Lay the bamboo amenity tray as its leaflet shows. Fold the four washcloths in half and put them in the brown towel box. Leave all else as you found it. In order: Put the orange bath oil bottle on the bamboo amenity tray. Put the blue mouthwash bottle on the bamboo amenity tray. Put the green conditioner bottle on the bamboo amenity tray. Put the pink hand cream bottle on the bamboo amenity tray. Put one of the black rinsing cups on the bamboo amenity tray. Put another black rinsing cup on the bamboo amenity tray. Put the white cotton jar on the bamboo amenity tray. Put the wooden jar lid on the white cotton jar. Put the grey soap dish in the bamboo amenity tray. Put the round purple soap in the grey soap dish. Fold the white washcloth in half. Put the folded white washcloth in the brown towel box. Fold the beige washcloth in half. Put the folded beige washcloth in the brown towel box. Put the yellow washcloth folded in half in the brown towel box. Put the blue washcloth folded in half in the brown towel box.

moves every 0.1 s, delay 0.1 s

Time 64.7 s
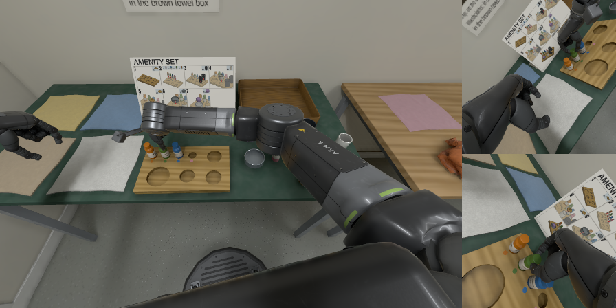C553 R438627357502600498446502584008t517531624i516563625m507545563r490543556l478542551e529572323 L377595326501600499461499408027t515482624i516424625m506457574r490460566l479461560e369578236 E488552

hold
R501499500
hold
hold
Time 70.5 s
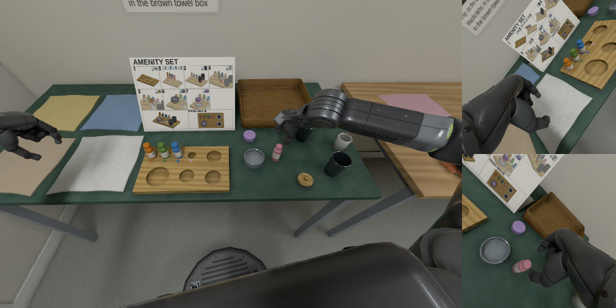C553 R548616355500600497478503597027t515517624i515576625m507544574r490540566l479539560e622562293 L377595326501600499461499408027t515482624i516424625m506457574r490460566l479461560e368578236 E488552

hold
hold
R500500500
R499500501
hold
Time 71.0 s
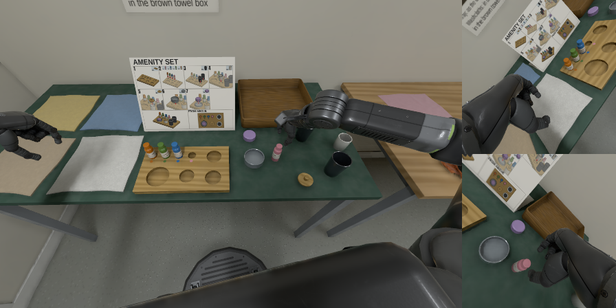C553 R548616355500600497478503597027t515517624i515576625m507544574r490540566l479539560e622562294 L377595326501600499461499408027t515482624i516424625m506457574r490460566l479461560e368578236 E488552

hold
hold
R501505500
R501512500
R501518500e499502501
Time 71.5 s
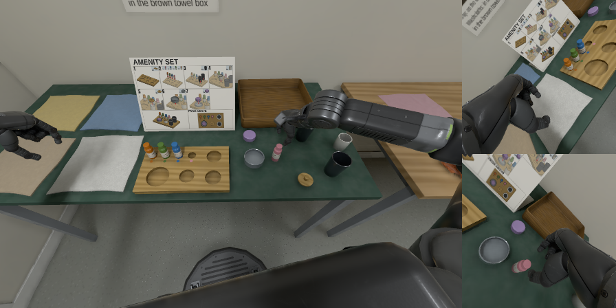C553 R548617356500600497478503597027t515517624i515576625m507544574r490540566l479539560e622562294 L377595326501600499461499408027t515482624i516424625m506457574r490460566l479461560e368578236 E488552

R501520499
R501519498501500499500
R500517497
R500513499
